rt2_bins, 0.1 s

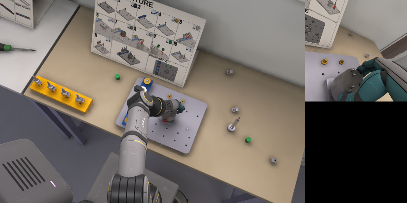R 383 47 79, 1 0 -100, 66 -75 1, 51, tips 19 8 104, 17 73 105, 3 70 105. Base. Camera 9 -63 1126, 34 16 -93, 44 -90 1

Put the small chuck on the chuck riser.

0 128 128 127 128 128 128 141 128 128 128 128 128 128 128 128 128 128 128 128
